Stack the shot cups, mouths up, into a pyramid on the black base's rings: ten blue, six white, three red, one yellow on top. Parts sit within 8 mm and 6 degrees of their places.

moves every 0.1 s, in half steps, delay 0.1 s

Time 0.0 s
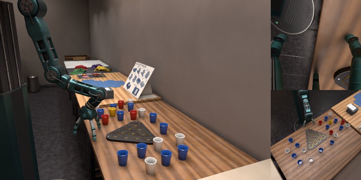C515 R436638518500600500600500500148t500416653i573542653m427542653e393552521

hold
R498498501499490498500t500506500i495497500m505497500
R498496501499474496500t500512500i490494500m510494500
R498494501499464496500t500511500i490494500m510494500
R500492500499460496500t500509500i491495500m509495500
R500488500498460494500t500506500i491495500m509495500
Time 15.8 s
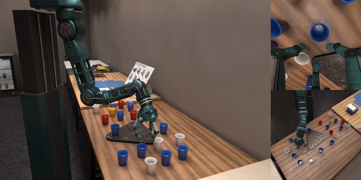C515 R514620473500600500439500579060t500462652i533519652m467519652e442579505

R467506452500498500500
R477516468
R491514484
hold
hold
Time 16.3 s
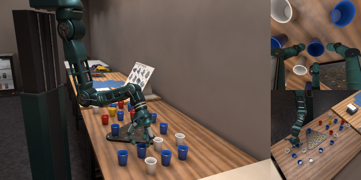C515 R509622465500600501438499578060t500462652i534519652m466519652e439580504

R500500500
R500502500
R500516500
R501530502
R501532502
R501524502
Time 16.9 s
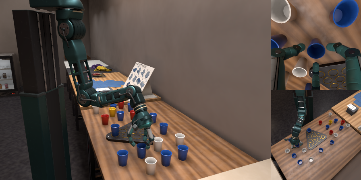C515 R509625465500600501438499578060t500462652i534519652m466519652e438580504

R500512500
hold
hold
hold
Rt500504500i496498500m504498500
hold
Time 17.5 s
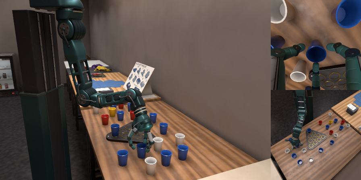C515 R509628465500600500438500578059t500462652i533519652m467519652e438580504

Rt500504500i496498500m504498500
Rt500504500i496498500m504498500
Rt500504500i496498500m504498500
Rt500501500i498499500m502499500
Rt500504499i494497498m505497498
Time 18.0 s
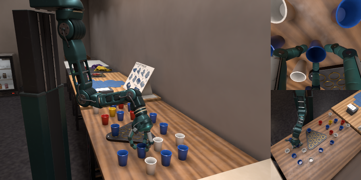C515 R509628465500600500438500578047t500468652i528516653m473516652e438580504

Rt500507498i490494497m509495497
R500492500
R499476503t500507498i491495497
R497466522t500507498
R491468556500498500500
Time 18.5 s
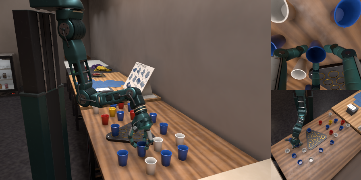C515 R509624467500600500438500578043t500469652i526515652m475515652e438580505

R483476583500494500500
R481482597500492500500
R481486601500492500500
R481490601500490500500
R481492601501488502500
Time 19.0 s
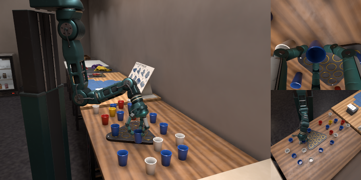C515 R504619490501600499433501574043t500469652i526515652m475515652e429581510

R481494601503488501500
R483496600503486501500
R482498599503484501500
R483502583501486502500
R487510561502490499500
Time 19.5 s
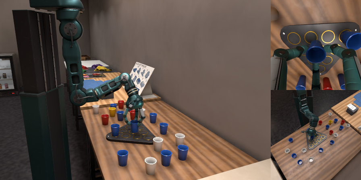C515 R499618515500600499424501565043t500469652i526515652m475515652e425581512

R494512538502494499500
hold
hold
hold
hold
